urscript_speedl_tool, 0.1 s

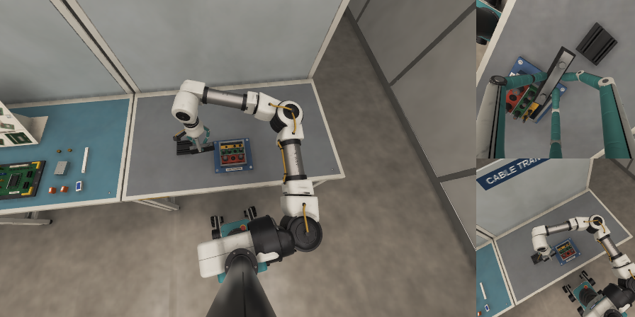R -181 796 382, -1 100 0, -21 0 98, 27, tips 0 -24 199, 16 9 199, -15 9 199. Base. Camera 945, 0 93 36, 100 0 0

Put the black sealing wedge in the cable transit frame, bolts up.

speedl(in_tool([-0.223, 0.055, 0.000, -0.07, -0.04, 0.14]), a=5)
rq_move(238)
set_thumb([0.000, 0.000, 0.000])
set_index([0.000, 0.000, 0.000])
set_middle([0.000, 0.000, 0.000])
set_base([0.000, 0.000, 0.00])
